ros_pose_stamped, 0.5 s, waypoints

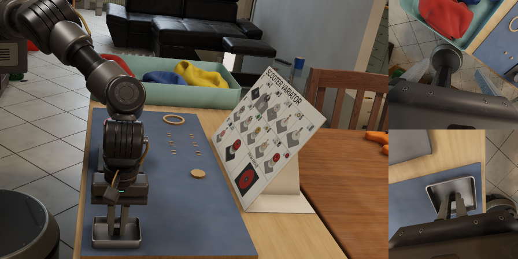R 150 -864 34, 0 0 -100, -93 37 -1, 12. L 386 -28 324, 0 0 -100, 0 -100 0, 110. Base. Camera -190 -1580 623, 52 75 -40, 85 -52 13
right_pose: {position: {x: 0.1498, y: -0.8636, z: 0.0341}, orientation: {x: -0.561, y: 0.828, z: -0.002, w: 0.001}}
right_gripper: {position: 0.0124}
left_pose: {position: {x: 0.3857, y: -0.0282, z: 0.3245}, orientation: {x: -1.000, y: 0.000, z: 0.001, w: 0.001}}
left_gripper: {position: 0.1100}
base: {forward: 0.0000, left: 0.0000, turn_left: 0.000}

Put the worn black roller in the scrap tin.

right_pose: {position: {x: 0.1501, y: -0.8642, z: 0.0322}, orientation: {x: -0.561, y: 0.827, z: -0.002, w: 0.001}}
right_gripper: {position: 0.0100}
left_pose: {position: {x: 0.3857, y: -0.0282, z: 0.3244}, orientation: {x: -1.000, y: 0.000, z: 0.001, w: 0.001}}
base: {forward: 0.0000, left: 0.0001, turn_left: 0.000}
